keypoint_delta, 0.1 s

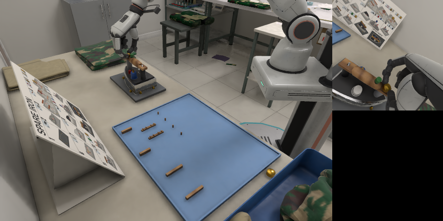R -190 422 965, 0 100 0, -81 0 -58, 0, tips 10 52 154, 39 80 156, 9 63 98, -14 59 88, -31 58 79. Base. Camera 551, -1 61 79, 100 2 0

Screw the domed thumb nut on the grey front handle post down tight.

R501501500499500500499500500t507502498i494497498m500500500r500500499l500500500 B500500500
